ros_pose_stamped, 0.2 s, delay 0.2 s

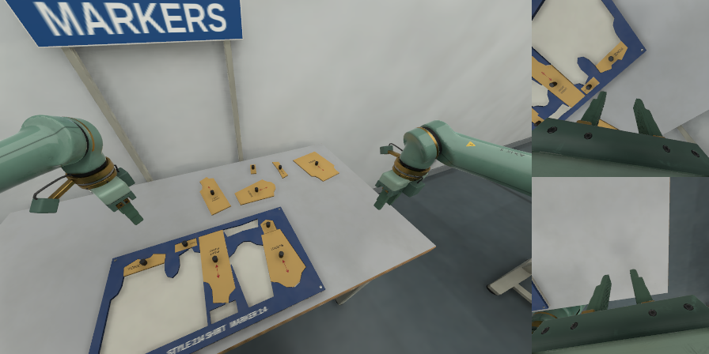R 508 -350 107, 0 0 -100, 40 -92 0, 34. L 429 340 157, 0 0 -100, 54 84 0, 49. Base. Camera 171 1 524, 73 1 -68, 1 -100 0
right_pose: {position: {x: 0.5078, y: -0.3497, z: 0.1074}, orientation: {x: -0.979, y: -0.206, z: 0.001, w: 0.000}}
right_gripper: {position: 0.0344}
left_pose: {position: {x: 0.4286, y: 0.3399, z: 0.1567}, orientation: {x: 0.283, y: 0.959, z: 0.000, w: 0.000}}
left_gripper: {position: 0.0487}
base: {forward: 0.0000, left: 0.0000, turn_left: 0.000}

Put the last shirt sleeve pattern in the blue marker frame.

right_pose: {position: {x: 0.5078, y: -0.3498, z: 0.1075}, orientation: {x: -0.979, y: -0.206, z: 0.001, w: 0.000}}
left_pose: {position: {x: 0.4232, y: 0.3790, z: 0.1568}, orientation: {x: 0.229, y: 0.973, z: 0.002, w: -0.001}}
base: {forward: 0.0000, left: 0.0001, turn_left: 0.000}
